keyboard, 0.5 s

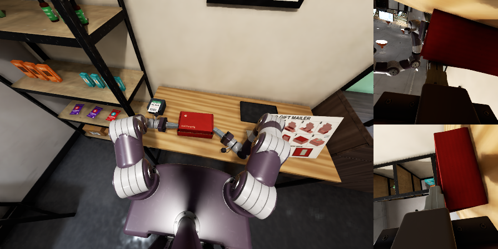R 194 738 421, -69 0 73, 0 100 0, 0. L -70 735 449, 99 0 -11, 11 8 99, 0. Base. Camera 828, 0 85 53, 100 0 0

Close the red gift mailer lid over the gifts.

R> a5 r8 L> d6 r9 k3 j1 z5
